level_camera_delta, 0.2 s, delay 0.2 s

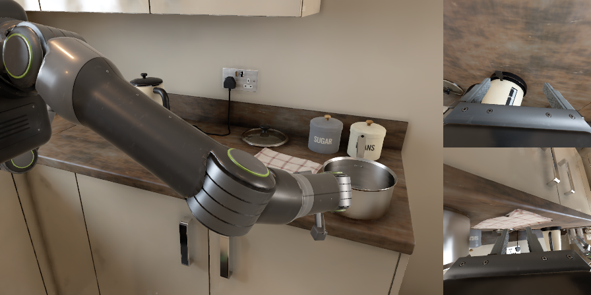R 165 446 720, -22 51 83, -97 0 -26, 36. L -408 382 1085, 35 88 32, -87 18 46, 110. Camera 500, 0 41 91, 100 0 0

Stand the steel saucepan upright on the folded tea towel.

R502463491463500489500 L500500501
